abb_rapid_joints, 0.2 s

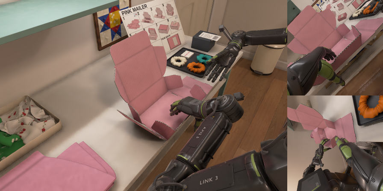R joints 43 71 -61 82 155 -85 38, 371 -278 147, -46 84 29, 40 48 -78, 28, tips 56 104 75, 26 144 96, 5 151 106, -17 145 97, -39 121 88. L joints 38 25 -75 131 -3 -95 68, 371 9 31, 22 -5 -97, -95 21 -23, 82, tips 15 11 123, 21 -86 126, 4 -84 125, -13 -88 122, -27 -84 111. Torso joints 341. Base. Camera 135 528 596, 50 -58 -64, -76 -65 0
T_ROB_R: MoveAbsJ [42.9,71.4,-60.7,81.5,155.3,-84.9,37.9], vmax, fine, tool0;
T_ROB_R: g_MoveTo 28.4;
T_ROB_R: Set_thumb [55.8,103.8,74.6];
T_ROB_R: Set_index [26.4,143.7,96.4];
T_ROB_R: Set_middle [4.5,150.5,105.8];
T_ROB_R: Set_ring [-17.4,144.8,97.3];
T_ROB_R: Set_little [-39.4,121.2,87.6];
T_ROB_L: MoveAbsJ [37.7,25.0,-75.3,131.4,-3.0,-95.2,67.8], vmax, fine, tool0;
T_ROB_L: g_MoveTo 81.8;
T_ROB_L: Set_thumb [14.9,11.5,123.2];
T_ROB_L: Set_index [21.1,-86.4,125.7];
T_ROB_L: Set_middle [4.1,-84.2,125.4];
T_ROB_L: Set_ring [-12.5,-88.2,121.8];
T_ROB_L: Set_little [-26.8,-84.2,110.6];
Set_torso [341.4];
Set_base [0.0,0.0,0.0];

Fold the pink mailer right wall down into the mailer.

T_ROB_R: MoveAbsJ [42.2,72.0,-61.2,79.8,158.2,-84.5,43.8], vmax, fine, tool0;
T_ROB_R: Set_thumb [56.6,103.7,74.8];
T_ROB_R: Set_index [26.9,144.4,95.8];
T_ROB_R: Set_middle [4.8,153.3,101.8];
T_ROB_R: Set_ring [-18.0,144.5,97.5];
T_ROB_R: Set_little [-39.5,121.9,85.6];
T_ROB_L: MoveAbsJ [36.9,26.0,-78.1,133.0,-9.2,-94.0,69.2], vmax, fine, tool0;
T_ROB_L: g_MoveTo 71.8;
T_ROB_L: Set_thumb [15.0,11.7,123.4];
T_ROB_L: Set_index [21.1,-75.4,125.7];
T_ROB_L: Set_middle [4.1,-72.2,125.4];
T_ROB_L: Set_ring [-12.5,-76.2,121.8];
T_ROB_L: Set_little [-27.8,-78.2,109.6];
Set_base [0.1,0.0,0.0];
